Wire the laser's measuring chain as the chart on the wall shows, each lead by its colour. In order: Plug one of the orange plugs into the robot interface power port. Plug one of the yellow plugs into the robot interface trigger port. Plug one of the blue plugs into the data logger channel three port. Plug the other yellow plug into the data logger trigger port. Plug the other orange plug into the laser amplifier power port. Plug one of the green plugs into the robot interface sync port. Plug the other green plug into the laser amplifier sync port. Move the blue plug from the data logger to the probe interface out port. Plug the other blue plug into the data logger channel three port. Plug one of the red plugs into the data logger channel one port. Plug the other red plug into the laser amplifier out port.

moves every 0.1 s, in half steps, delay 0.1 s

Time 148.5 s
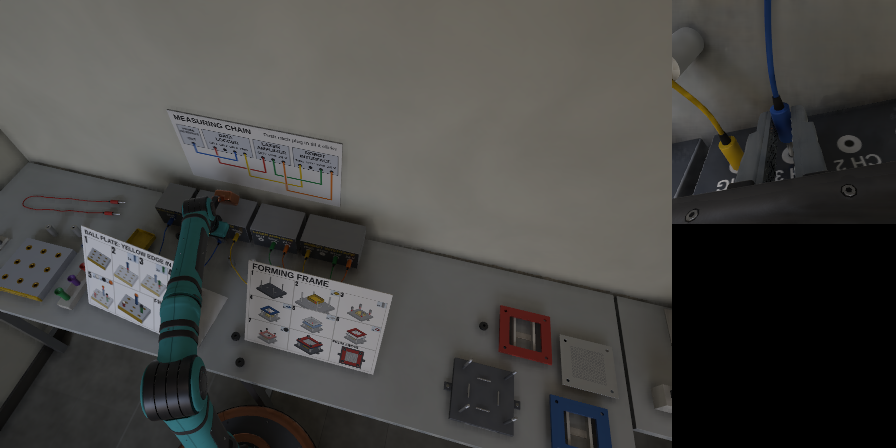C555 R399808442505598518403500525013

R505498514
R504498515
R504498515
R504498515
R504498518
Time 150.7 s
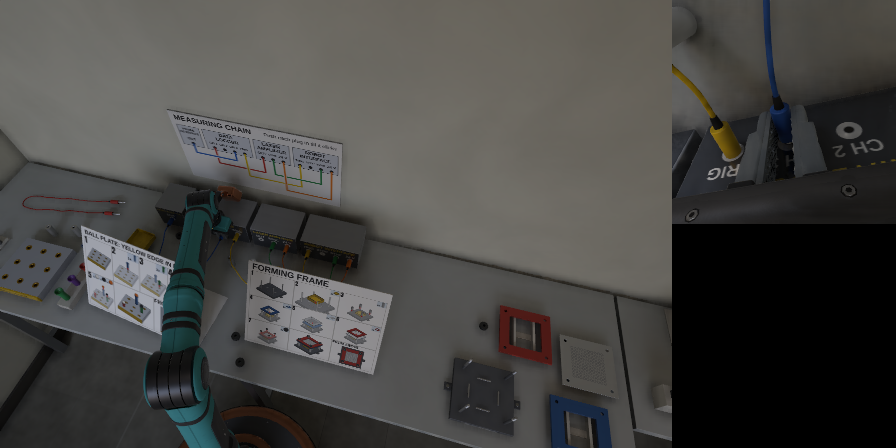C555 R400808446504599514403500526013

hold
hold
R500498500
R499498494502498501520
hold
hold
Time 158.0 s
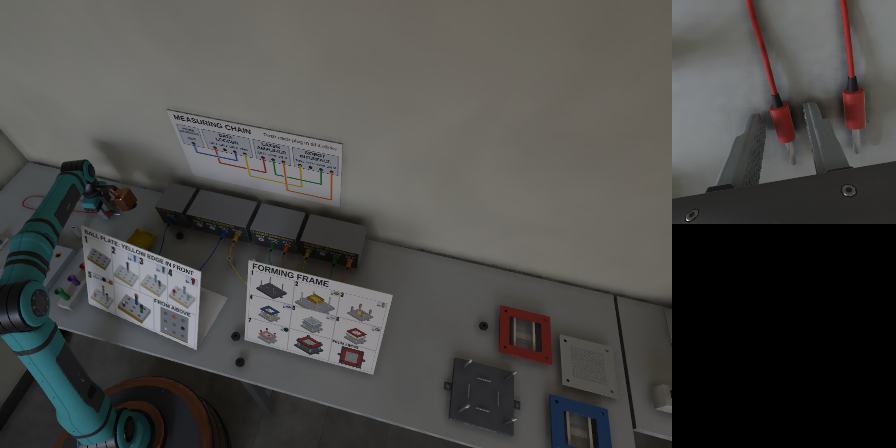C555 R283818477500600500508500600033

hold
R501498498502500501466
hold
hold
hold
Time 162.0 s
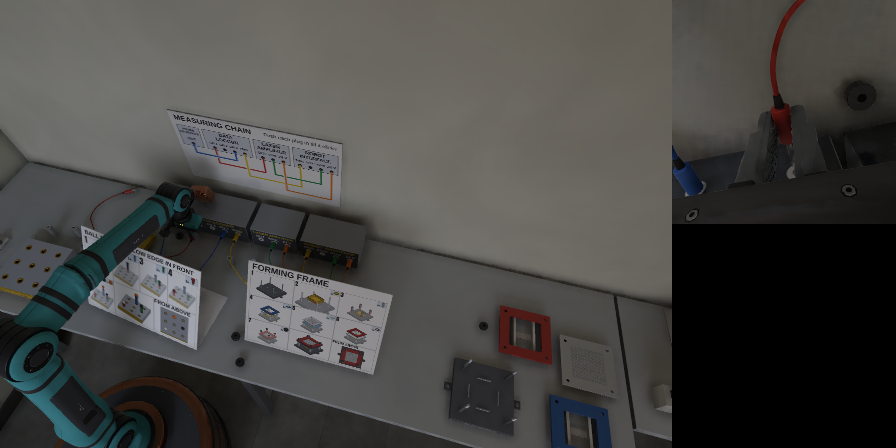C555 R374808444500600500403500525013

hold
R500498500
R499498504
R501496508
R502496511
R502496511
R502498511
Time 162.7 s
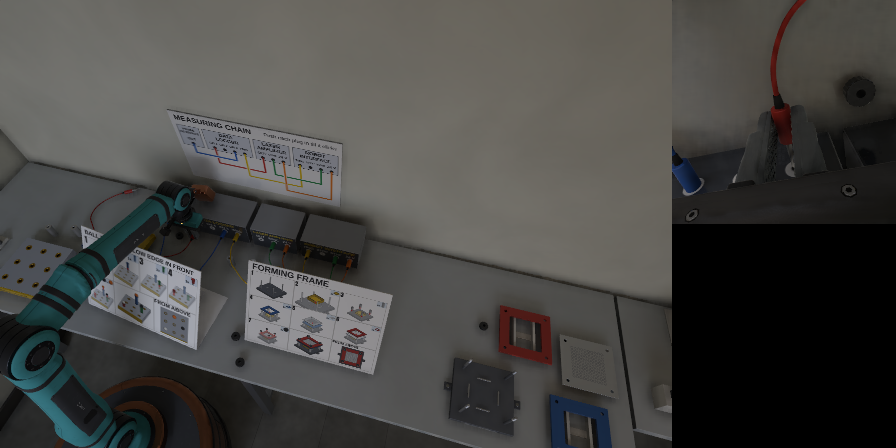C555 R374808445500600500403500525013

R502498511
R502498514
R501496513
R502496511
R502496511
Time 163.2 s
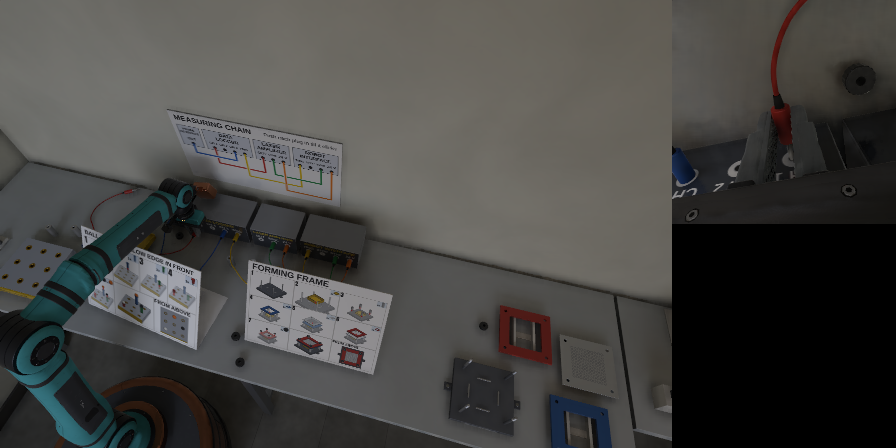C555 R375808448500600500403500525013

R502496514
R502496514
R502496514
R502496514
R503496517
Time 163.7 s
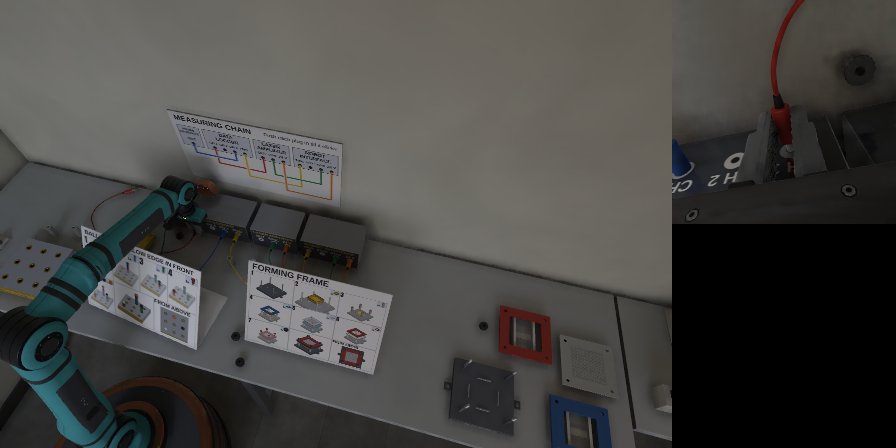C555 R376808450500600499403500525013

R503496520
R503496517
R502496514
R500496510
hold
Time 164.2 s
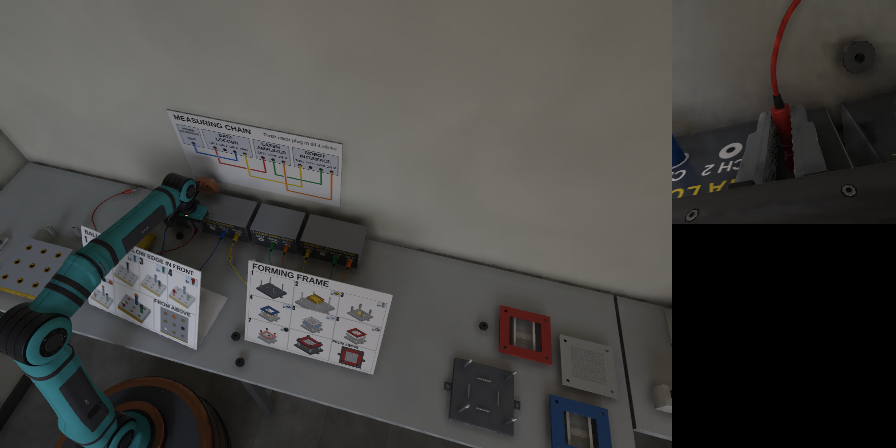C555 R376808453500600499403500525013

hold
R499496504
R498496499503500500521
hold
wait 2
R496492495
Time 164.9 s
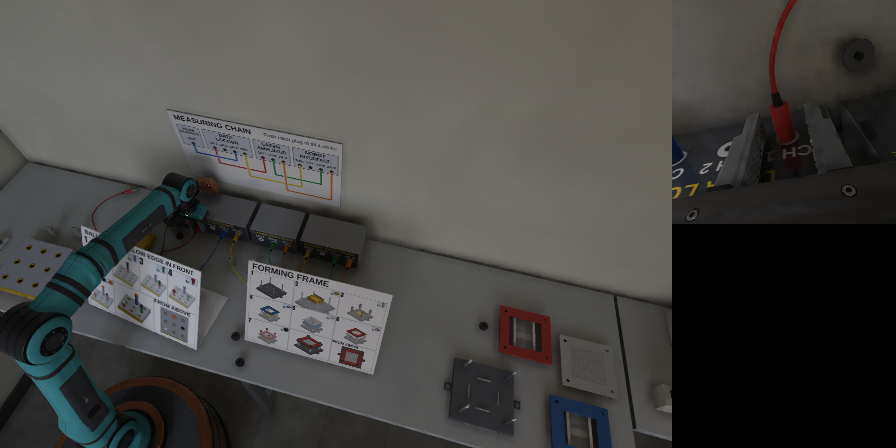C555 R376808454500600499403500525034

R495468489503500500500
R488438486504504498500
R463406490507516497500
R428394500507530497500
R394406517506544499500
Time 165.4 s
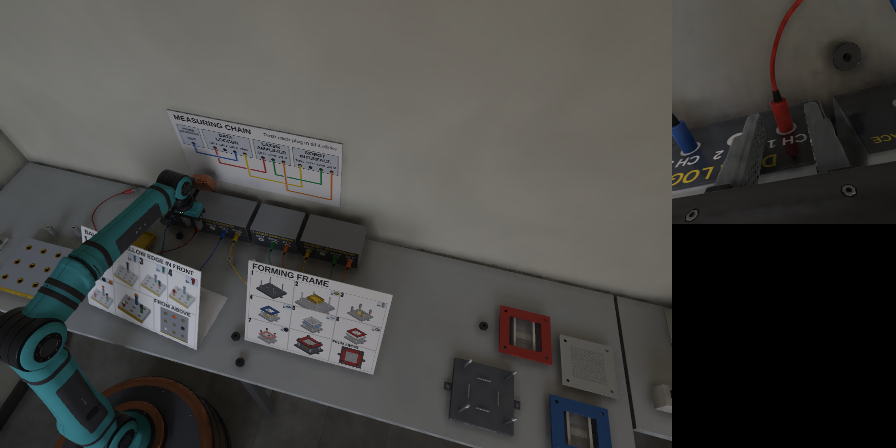C555 R374799452500600502404500528034

R369428531506552499500
R356454547504558501500
R349472552506558502500
R348484558504558501500
R348490561503558502500
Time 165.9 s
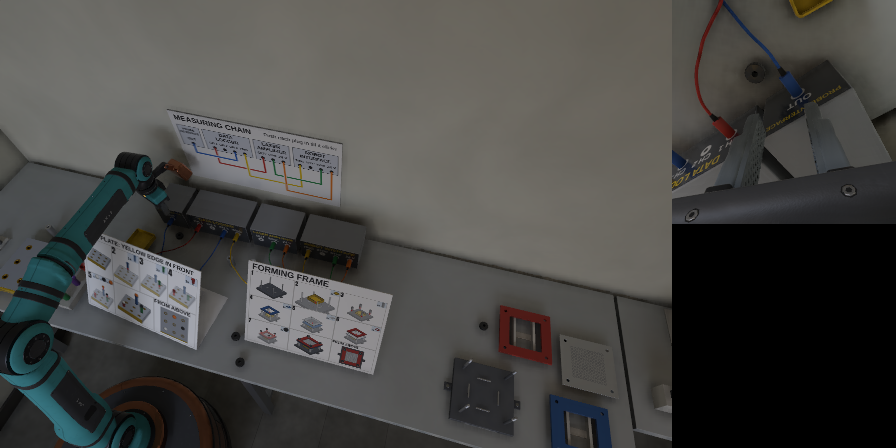C555 R348785459503600505422499562034

R350496565502556501500
R352498566502556501500
R352502569500556500500
R354506570500556500500
R357514572500554500500
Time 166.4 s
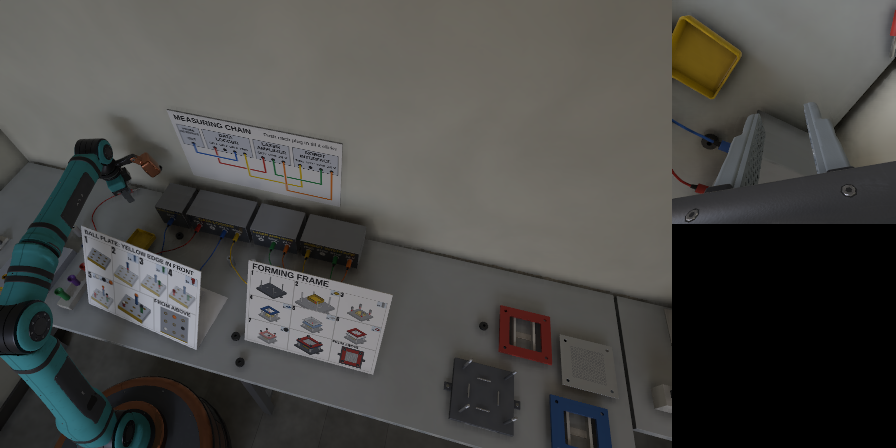C555 R315784473505600505455498589034

R361524570497554500500
R374542565497550500500
R392560558498544499500
R429566540498530499500
R462560522
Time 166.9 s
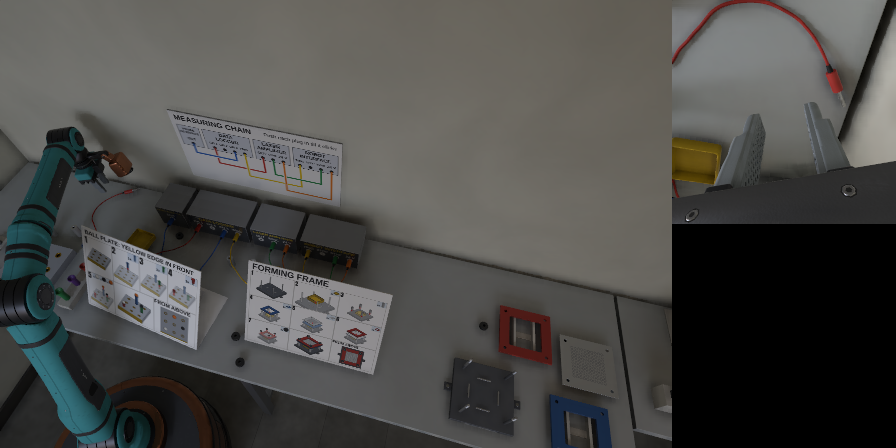C555 R286791488508600501492499600034

R490538507
hold
hold
R501498498
hold
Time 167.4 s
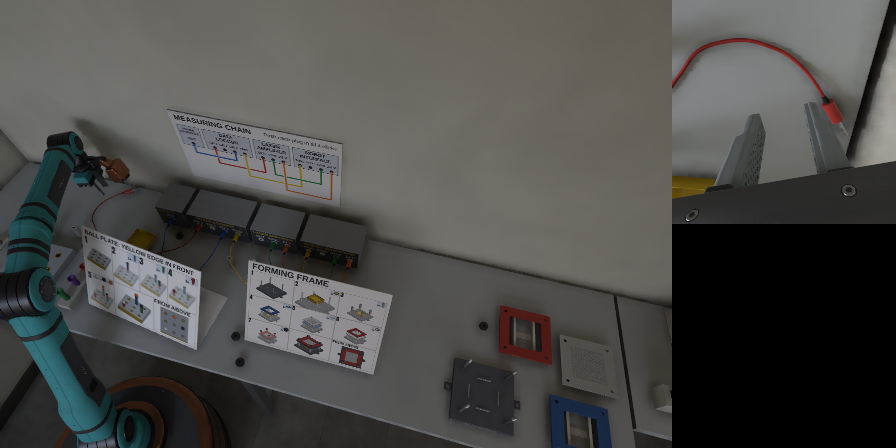C555 R281799491508600500499500600034

hold
hold
R504496498
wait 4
R520510510500502497540
R539524521500504497540
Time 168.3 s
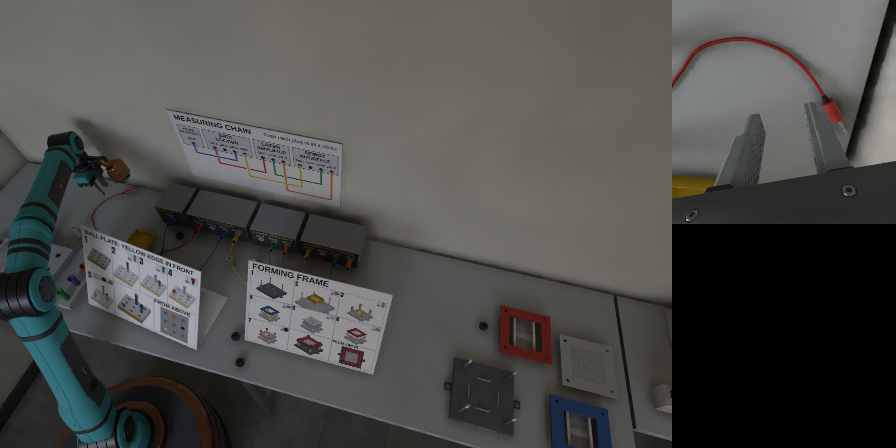C555 R282799491508600500499500600034

R557546531501506496540
R558558532501506496530
R545562523501504496500
R528560513
R512552504
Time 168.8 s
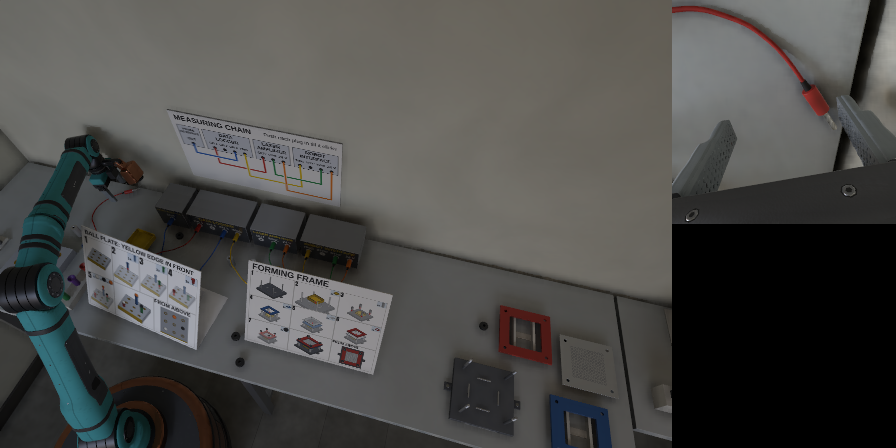C555 R291809497511599500502500600085

R506542499
R503528500
hold
hold
hold
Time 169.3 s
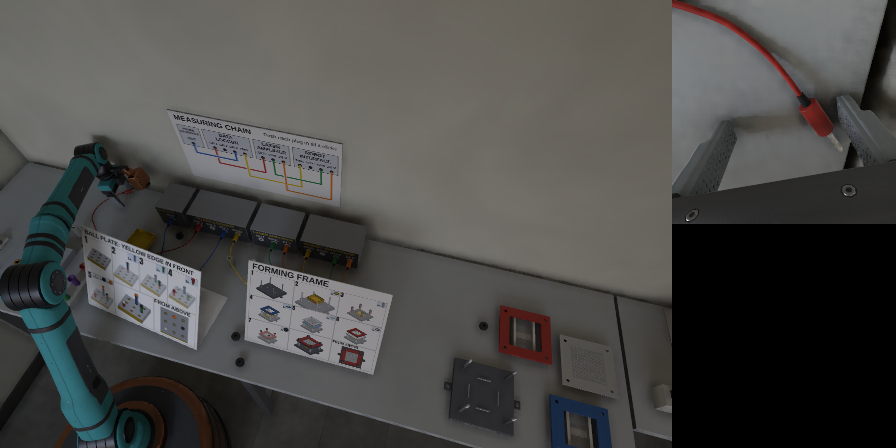C555 R293818498512599500502500600085

R500496497500500500460
R500498497500500500460
R501498498500500500460
R501498498500500500460
R501496498500500500467
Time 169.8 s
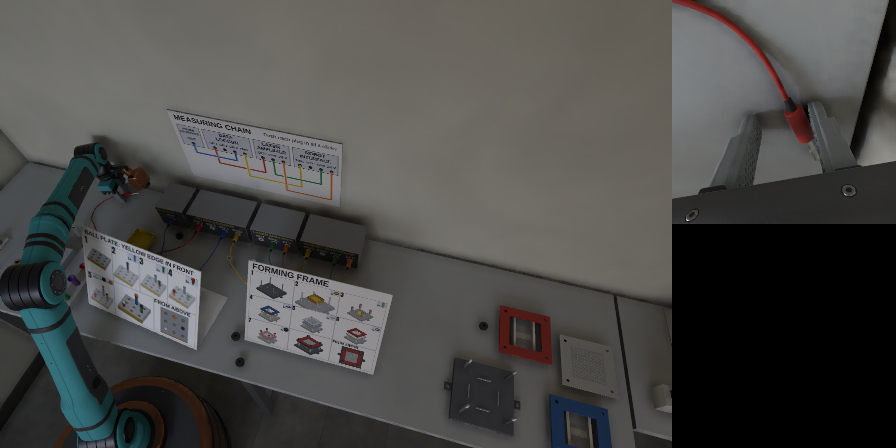C555 R293818498512599500503500600032

hold
hold
hold
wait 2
R501468498
R505436494
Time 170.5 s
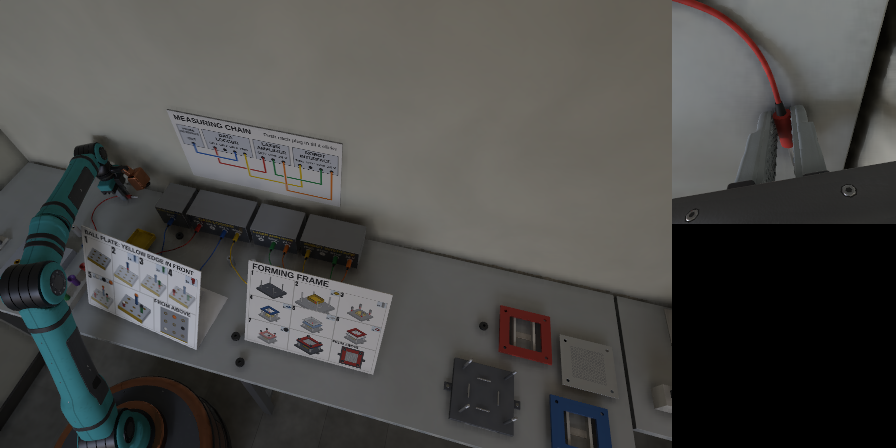C555 R293818498512599500502500600013

R515402472500494500500
R531388443500486500500
R550392413500478503500
R565406392500474503500
R577420383500468503500
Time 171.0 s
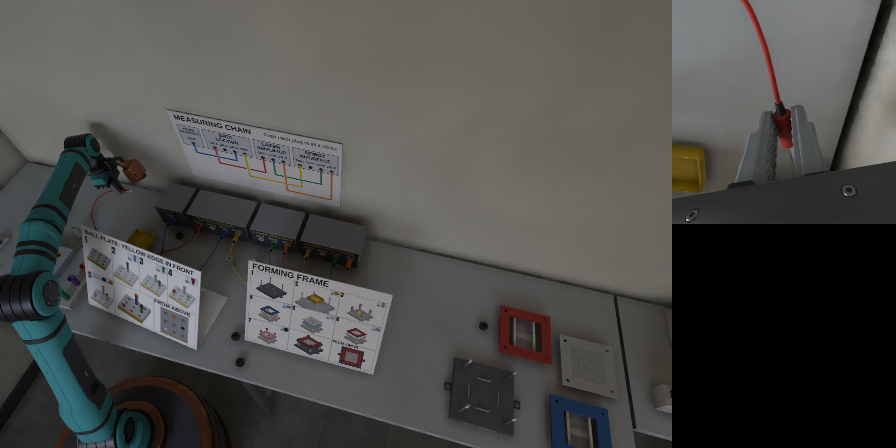C555 R299798488511599501494500600013

R586424384499464502500
R598426395499458502500
R608426405498454503500
R617426416498448503500
R624428424499446502500
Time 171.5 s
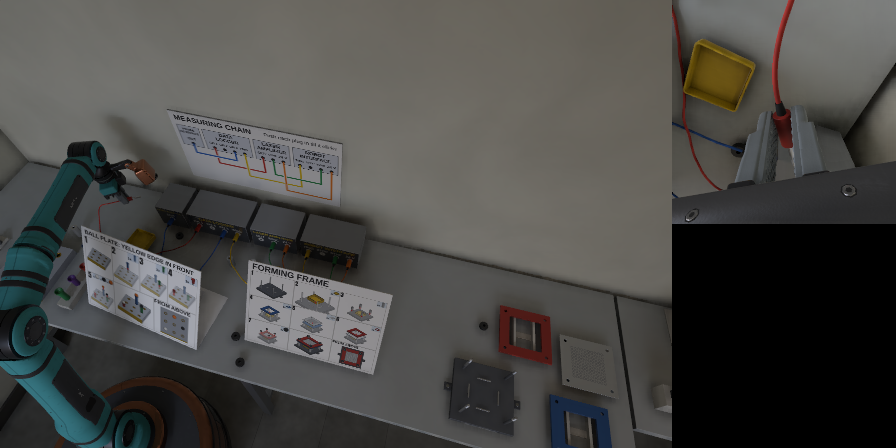C555 R317784467508600503468500595013

R628428435499442502500
R634430441500442500500
R639438444500442500500
R643448448500444500500
R648464449497448500500
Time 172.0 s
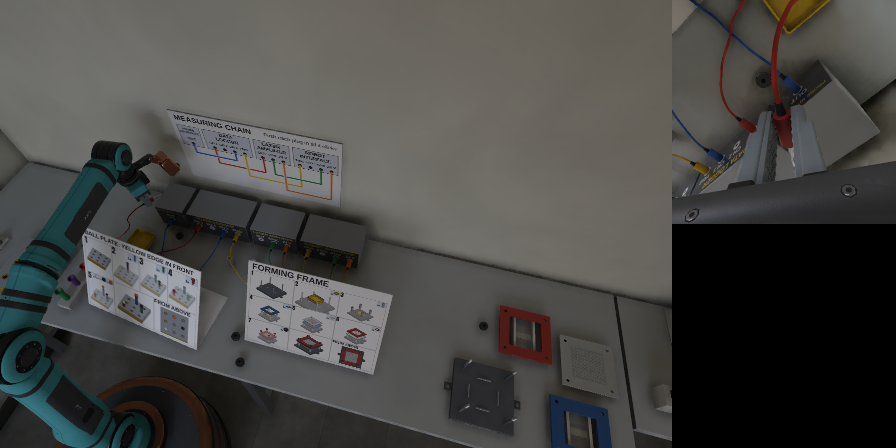C555 R348768452504600505428499570013

R649480450497452500500
R652498449497458500500
R651514451496464499500
R650532453496472499500
R646546457496478499500
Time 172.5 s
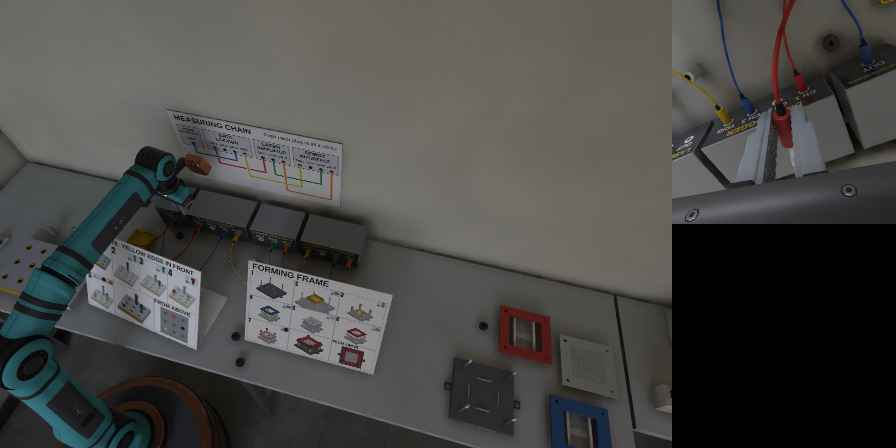C555 R381766442501600504409499542013

R642560460496482499500
R641566461496486499500
R638572462496488499500
R637576463496490499500
R626584465498490499500
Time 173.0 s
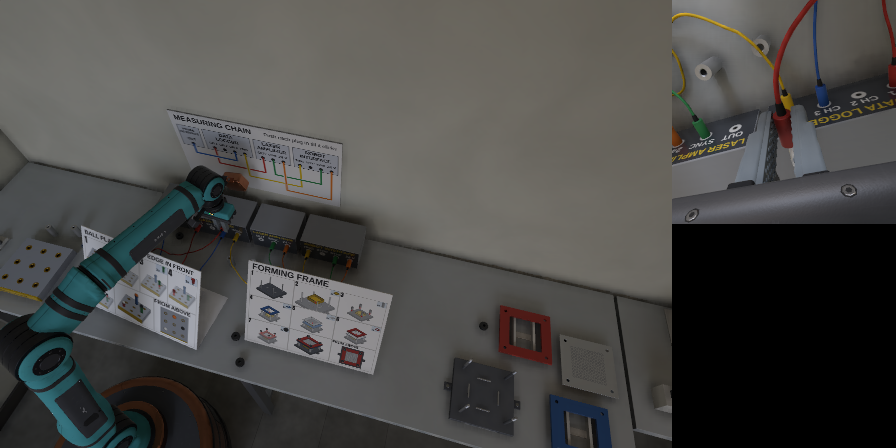C555 R412780433500600501405499531013

R611590469498490499500
R581592477
R549588486498496499500
R522576494
R508560496
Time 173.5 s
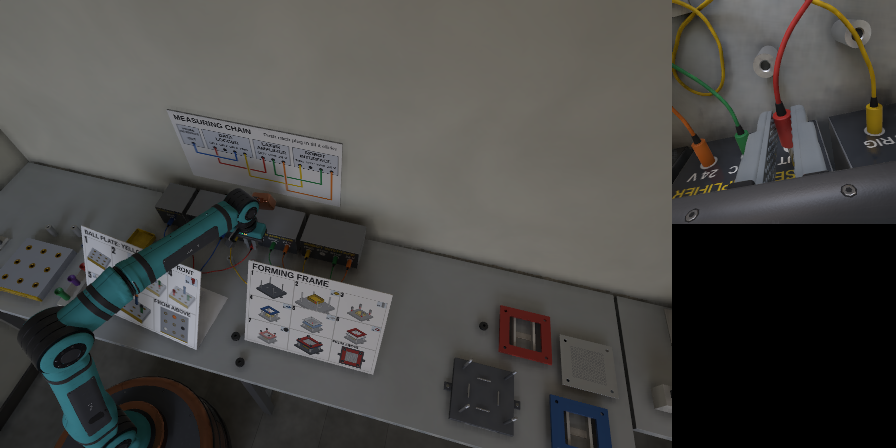C555 R432799428499600500403499525013

R501538498
hold
hold
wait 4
R495498496
hold
